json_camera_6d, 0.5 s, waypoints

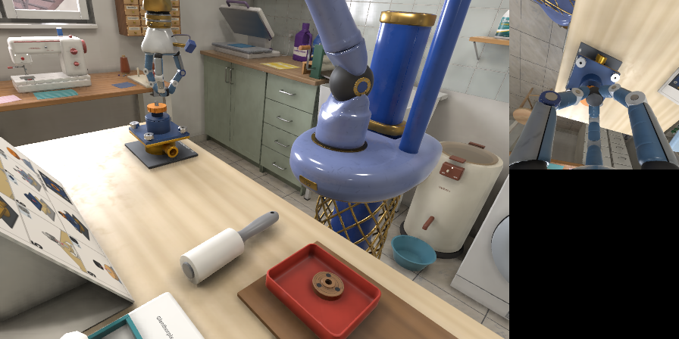R -236 -210 805, -6 88 48, -83 23 -51, 18, tips 0 -16 145, 15 8 146, -16 10 146. Base. Camera 410, 6 -88 -48
{"arm": {"position": [-0.236, -0.210, 0.805], "rotation": [0.559, 0.422, -0.714, -0.827, 0.225, -0.514], "gripper": 0.018, "thumb": [0.000, -0.016, 0.145], "index": [0.015, 0.008, 0.146], "middle": [-0.016, 0.010, 0.146]}, "base": [0.000, 0.000, 0.000]}

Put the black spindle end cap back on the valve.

{"arm": {"position": [-0.268, -0.216, 0.831], "rotation": [0.558, 0.427, -0.712, -0.828, 0.221, -0.516], "gripper": 0.004, "thumb": [0.000, -0.004, 0.139], "index": [-0.004, -0.001, 0.135], "middle": [0.003, 0.001, 0.135]}, "base": [0.000, 0.000, 0.000]}
